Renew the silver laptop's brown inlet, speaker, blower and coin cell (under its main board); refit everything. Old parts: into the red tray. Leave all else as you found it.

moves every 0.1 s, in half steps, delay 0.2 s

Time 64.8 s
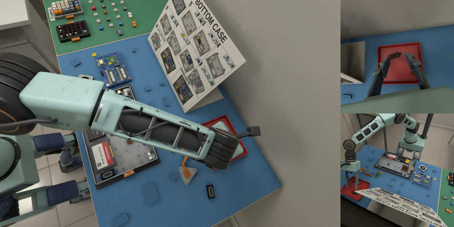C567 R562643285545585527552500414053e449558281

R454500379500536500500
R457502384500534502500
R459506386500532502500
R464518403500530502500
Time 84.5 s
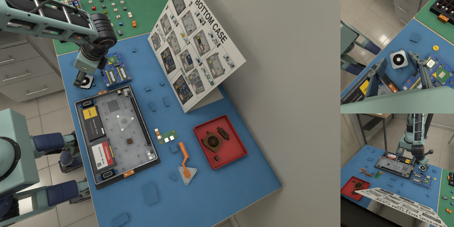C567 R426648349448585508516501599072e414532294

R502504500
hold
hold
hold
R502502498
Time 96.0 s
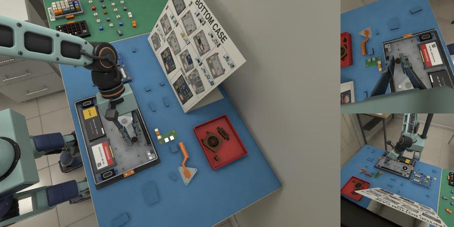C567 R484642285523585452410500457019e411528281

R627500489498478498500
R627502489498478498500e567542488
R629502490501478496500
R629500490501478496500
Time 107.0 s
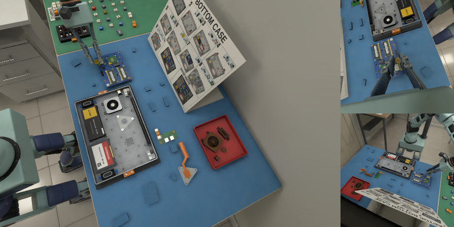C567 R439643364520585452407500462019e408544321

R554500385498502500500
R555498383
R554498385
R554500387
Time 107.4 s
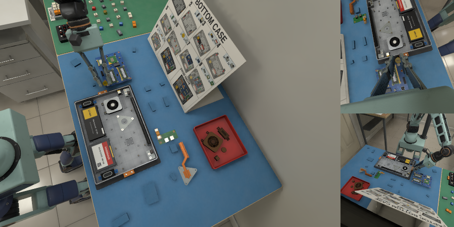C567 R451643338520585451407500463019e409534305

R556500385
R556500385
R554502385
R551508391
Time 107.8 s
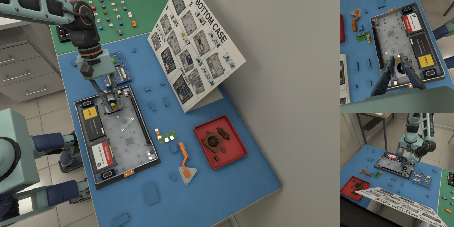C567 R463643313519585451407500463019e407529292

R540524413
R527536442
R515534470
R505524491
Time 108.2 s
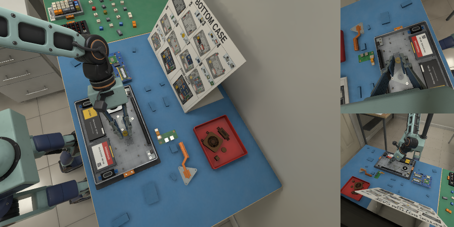C567 R473646290519585451407500463019e408527285

R500510500
R500504502
hold
hold
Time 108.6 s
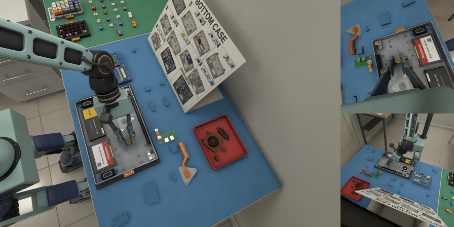C567 R475651286519585451407500463019e411528285

hold
R502504502
R501508504500498500500
R501506504
hold
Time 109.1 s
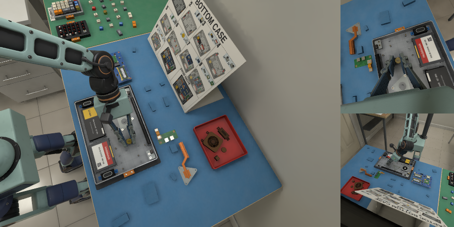C567 R475651286519585451407500463019e411529286

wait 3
R500504500
R500508498
R500508498
hold
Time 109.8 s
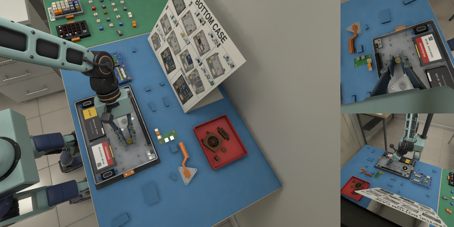C567 R476652287520585451407500462019e412529286

hold
R500504498
R500498498
hold
hold
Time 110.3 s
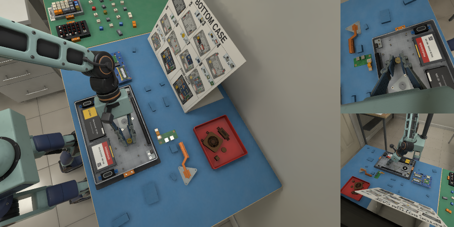C567 R476652287520585451407500462019e412529286

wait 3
R500502500
R500504500
hold
R500502500
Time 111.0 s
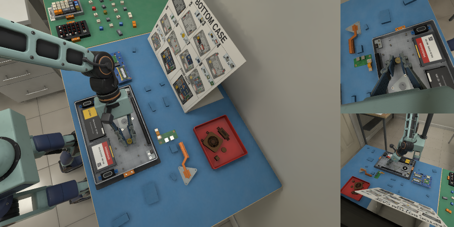C567 R476652286520585451407500462019e412529286

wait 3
R500500502502500500515
R500500502502500500504
R500498502
R500494502
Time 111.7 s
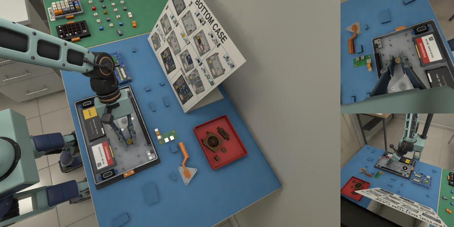C567 R476653286520585451407500462020e412529286

R500488500
R500484500
R500488500
hold
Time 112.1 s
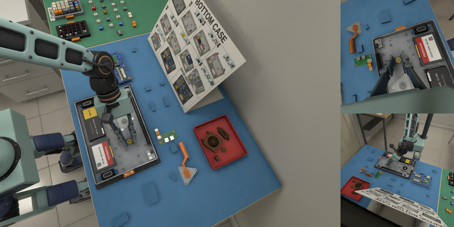C567 R476651287520585452408500462023e411529285

hold
hold
R500490500500502500528
R497480504
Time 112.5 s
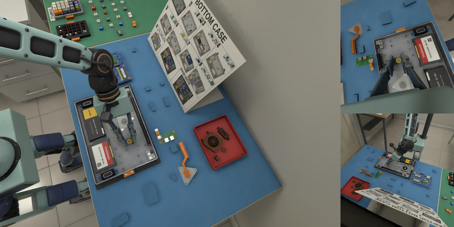C567 R476650287520585452408500462023e410528285

R493470521504500501500
R487468545510498504500
R478476578515498506500
R472486605519498509500
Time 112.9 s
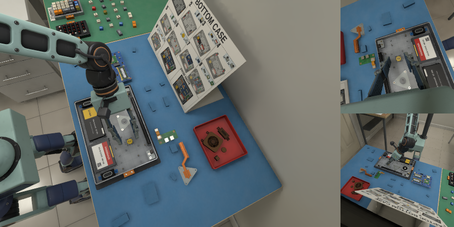C567 R475645290519586454407501462051e408527284

R467496622521498509500
R466500624521498509500
R466502628523498510500
R464502624522498512500
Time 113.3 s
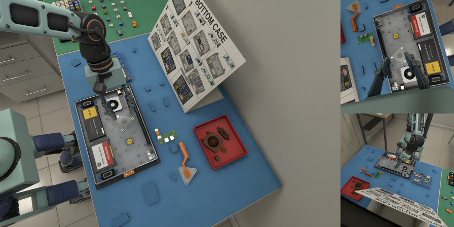C567 R468642313515593467408501461051e406526286

R464502624522496512500
R466504626523496510500
R466504626523498510500
R467506620523498510500
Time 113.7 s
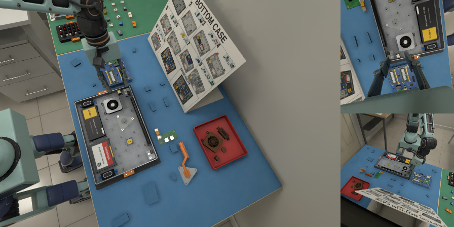C567 R462642337509598480409500459051e409529291

R472516601521498509500
R479524580517498507500
R489526545510500504500
R496524516
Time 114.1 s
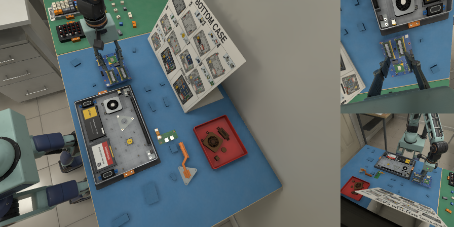C567 R454645365501600497409500458051e414534298

R502514502
hold
hold
hold
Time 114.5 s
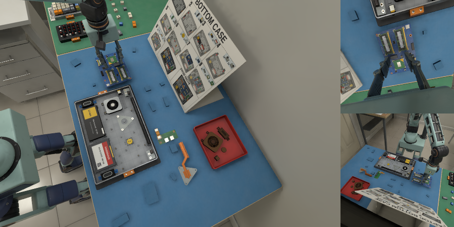C567 R454649369500600499409500458051e417537301

hold
R498504500502502500500
R498508502502504500500
R498514502
R500518500
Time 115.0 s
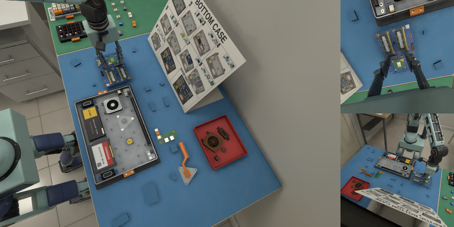C567 R453649368500600500409500459051e417536301

R500516500
R500510500
hold
hold
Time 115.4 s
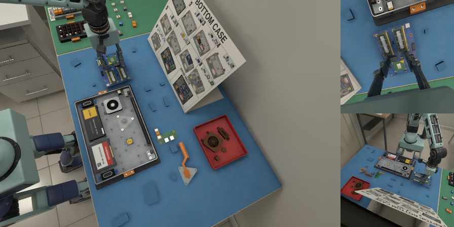C567 R453652369500600500409500460051e417537302

hold
R500502500500502500484
hold
R500502500500500500500
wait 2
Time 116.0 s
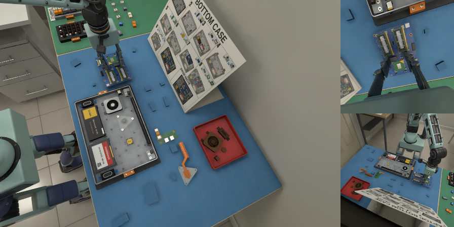C567 R453652369500600500408500460044e417537302

hold
R500504500500500500490
hold
hold
hold
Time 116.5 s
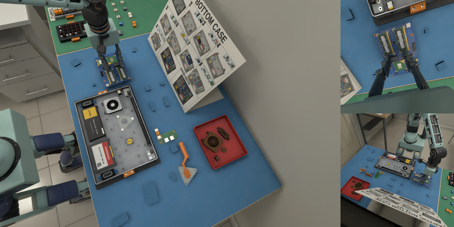C567 R453652369500600500408500460043e418537302

hold
R500496498
R501486496
R502472488
R506464477
R515462446
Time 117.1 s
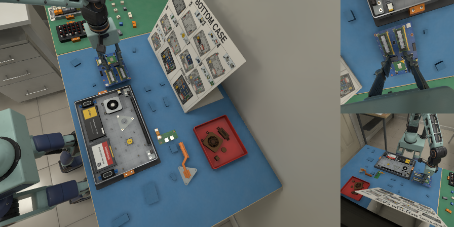C567 R453651368500600500408500460043e417537301

R523470415500502502500
R531482393
R530494387
R530498385498502500500
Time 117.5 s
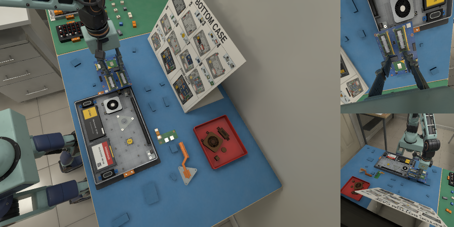C567 R456644357500600501408501460043e413531293

R532498384
R532500384
R532500384
R530502387498502502500
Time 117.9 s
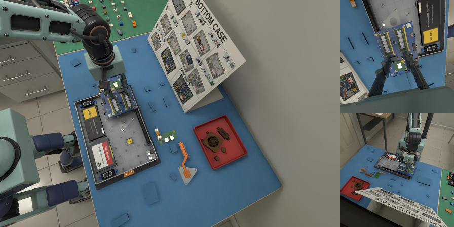C567 R464643329500600501408501461043e408526281

R529504391
R524512411
R516520436
R509522467
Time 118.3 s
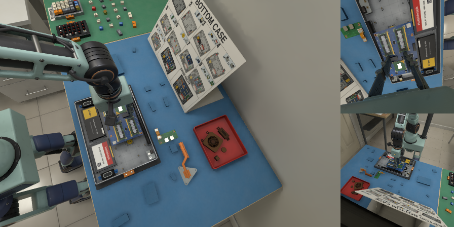C567 R470644304499600501407500462043e405525274

R504520488
hold
R500504500
hold
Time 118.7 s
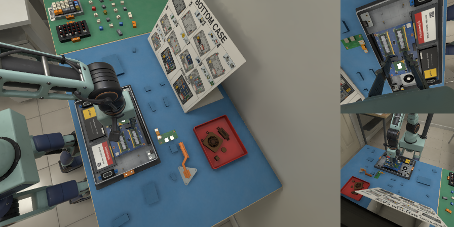C567 R472649298499600500407499462043e407525272

hold
hold
R502502500
R504504501498500498500
R504504501
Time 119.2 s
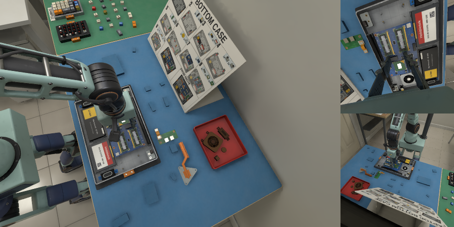C567 R472649298499600500407500462043e408525272

hold
hold
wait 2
R500506500502498500500
R500512500
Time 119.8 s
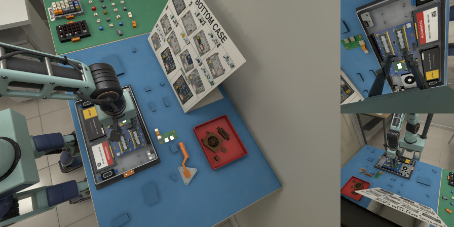C567 R473650298500600500407500462043e408526272

R500512500
R500508500
hold
hold
